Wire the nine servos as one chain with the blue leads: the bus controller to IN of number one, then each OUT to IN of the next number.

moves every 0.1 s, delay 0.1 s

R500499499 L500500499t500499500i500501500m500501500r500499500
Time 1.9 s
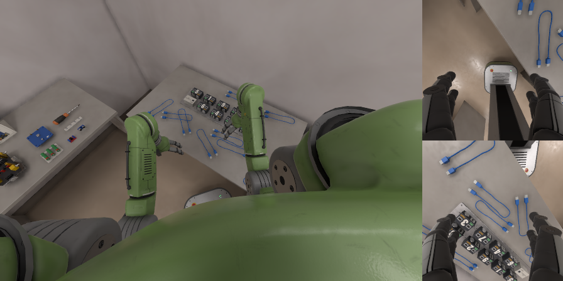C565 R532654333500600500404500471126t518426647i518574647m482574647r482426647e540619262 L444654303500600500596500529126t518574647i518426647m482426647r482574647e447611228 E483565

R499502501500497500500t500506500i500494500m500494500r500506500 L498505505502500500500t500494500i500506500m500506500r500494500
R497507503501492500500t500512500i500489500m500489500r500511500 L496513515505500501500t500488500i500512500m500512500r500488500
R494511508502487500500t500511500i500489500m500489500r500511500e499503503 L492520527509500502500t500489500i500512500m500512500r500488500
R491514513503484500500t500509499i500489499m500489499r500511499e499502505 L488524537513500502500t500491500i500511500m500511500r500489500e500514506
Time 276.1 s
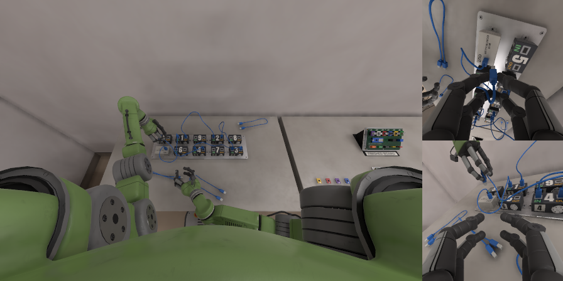C561 R458682301444535576583533546027t518479647i518522647m482521647r482478646e565637237 L427673353533594494486511598006t519512645i518490645m482495648r482504647e434611282 E500560

L479514533512513496500
L485517522509508498500
L493518510505503500500
L499514501
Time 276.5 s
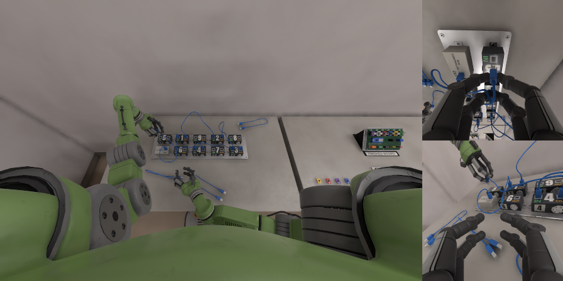C561 R458682301444535576583533546027t518479647i518522647m482521647r482478646e565637236 L419679365538593500501499600006t519512645i518490645m482495648r482504647e426610293 E500560

L502506499
L502502498
hold
hold
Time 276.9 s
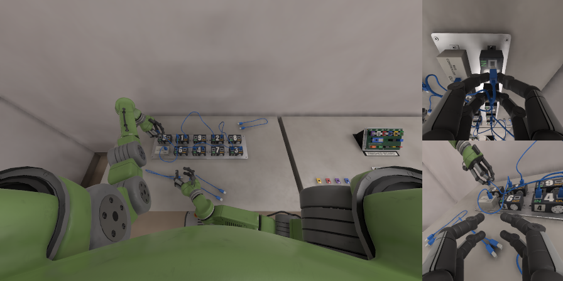C561 R458682301444535576583533546027t518479647i518522647m482521647r482478646e564637237 L419682365537593502501498600006t519512645i518490645m482495648r482504647e426611294 E500560

L500500500
hold
hold
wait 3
L502499499
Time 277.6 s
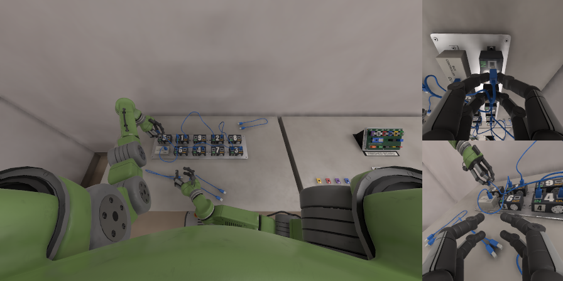C561 R458682301444535576583533546027t518479647i518522647m482521647r482478646e564637237 L419683365537593502501498600006t519512645i518490645m482495648r482504647e426612294 E500560

hold
hold
hold
L500502498500502500500
L500505497500503501500
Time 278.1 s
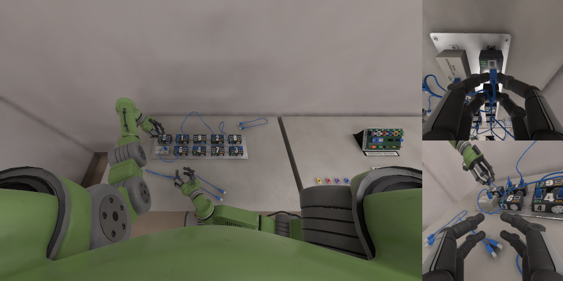C561 R458682301444535576583533546027t518479647i518522647m482521647r482478646e564637237 L419683365537593502501498600006t519512645i518490645m482495648r482504647e426612294 E500560

L500505498
L501504499
L502503499
L503504498
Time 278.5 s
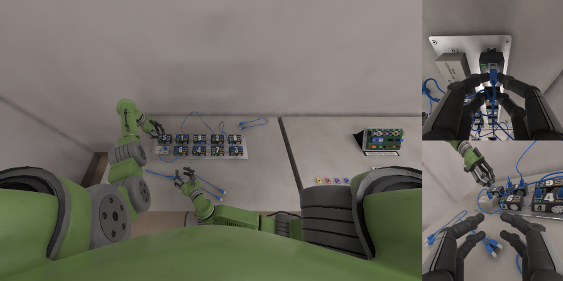C561 R458682301444535576583533546027t518479647i518522647m482521647r482478646e564637237 L419685365537593501504498600006t519512645i518490645m482495648r482504647e426612294 E500560

L502505498
L500506499
L501508498
L502509499
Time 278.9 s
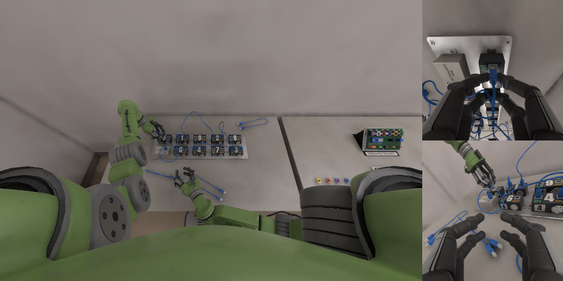C561 R458682302444535576583533546027t518479647i518522647m482521647r482478646e564637237 L419687365536593501504497600006t519512645i518490645m482495648r482504647e426613295 E500560

L502510499
L502511497
L503511497
L502510498
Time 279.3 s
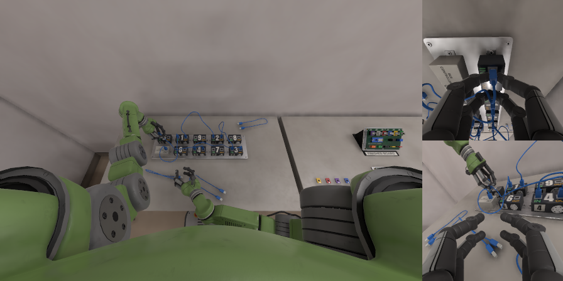C561 R458682302444534576583533546027t518479647i518522647m482521647r482478646e564637237 L419689366536593501504497600006t519512645i518490645m482495648r482504647e425613296 E500560

hold
hold
L502505498
L502502498
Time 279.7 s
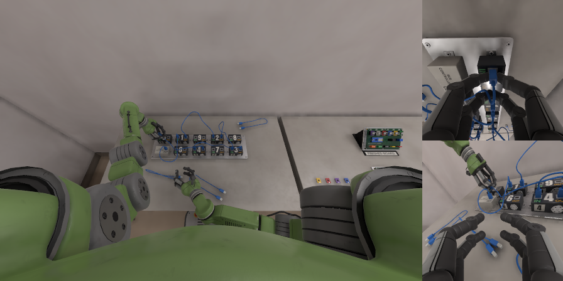C561 R458682302444534576583533546027t518479647i518522647m482521647r482478646e564637238 L419689366535593502504497600006t519511645i518489645m482495648r482504647e425613296 E500560

L501499498
L501497498
hold
hold
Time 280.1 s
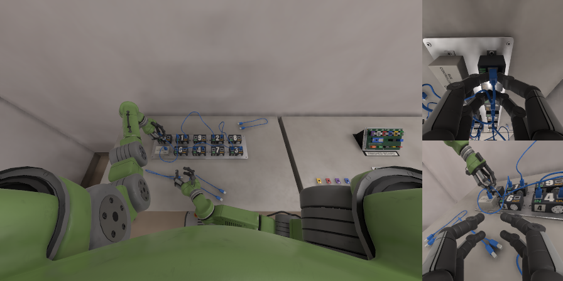C561 R458682301444535576583533546027t518479647i518522647m482521647r482478646e565637236 L419689365536593501504498600006t519511645i518490645m482495648r482504647e426613295 E500560

Lt499473484i500540473m500544464r500457465
Lt499480489i500530482m500533476r500469477
Lt499496498i500508496m500507493r500494494
Lt500508501i500492501m500487499r500515499
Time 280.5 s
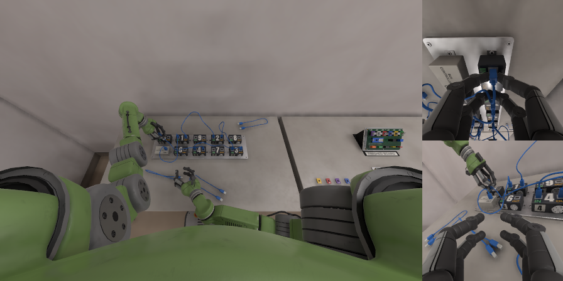C561 R458682301444535576583533546027t518479647i518522647m482521647r482478646e565637236 L419689364537593501504498600007t519512645i518489645m482495647r482504647e426613294 E500560

Lt500509501i500489501m500483499r500517500
Lt500509502i500488502m500482501
Lt500504501i500493501r500508501
Li500498500m500496500
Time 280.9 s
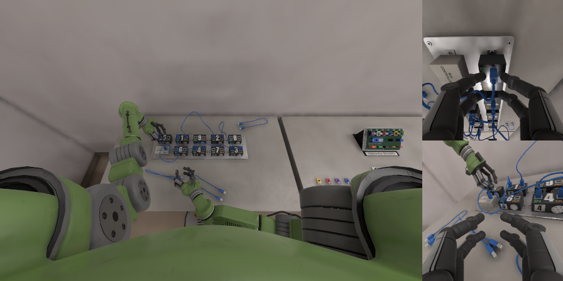C561 R458682301444535576583533546027t518479647i518522647m482521647r482478646e564637237 L419688365537593501504498600027t519522647i518479647m482479646r482520646e426613295 E500560

L500499499t500502500i500497500m500496500r500504500
L499496498t500508500i500492500m500491500r500509500
L499492496t500513500i500487500m500483500r500514500
L498489495t500517500i500483500m500477499r500517500
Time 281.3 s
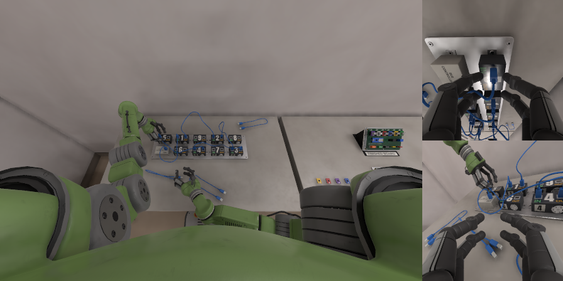C561 R458682301444535576583533546027t518479647i518522647m482521647r482478646e565637236 L419687364536593501504498600037t519527647i518474647m482472646r482526647e426613294 E500560

L498487495t500517500i500482500m500473498r500519500
L498485496t500514500i500485500m500476498r500515500
L498485495t500508500m500482498
L497485496
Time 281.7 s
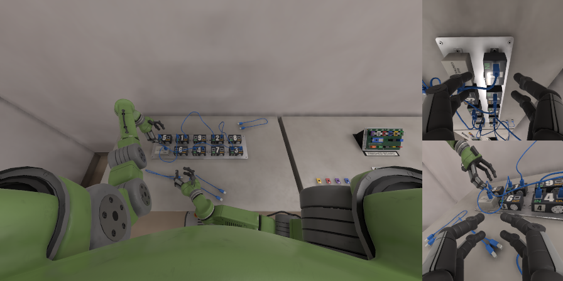C561 R458682301444535576583533546027t518479647i518522647m482521647r482478646e564637237 L418682363536593501504497600076t519546647i518454647m482446645r482546647e426613292 E500560

L497485497m500495499
L498484498m500499500
L498485498m500502501
L498485499m500509502
